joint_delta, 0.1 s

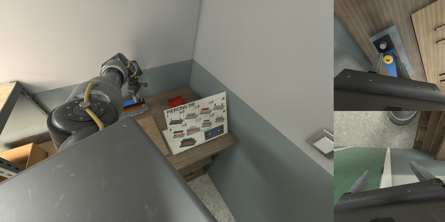R joints 120 43 -113 103 -84 21 147, 511 -342 439, 0 0 -100, 0 100 0, 110. L joints 72 61 -137 33 -36 40 -146, 382 786 121, 0 1 -100, -81 -59 -1, 35. Torso joints 937. Base. Head 52 48. Camera 99 62 801, 42 53 -74, 78 -62 0

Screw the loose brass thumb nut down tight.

R500500500500500500500500 L489495518483485504549500 B500500500
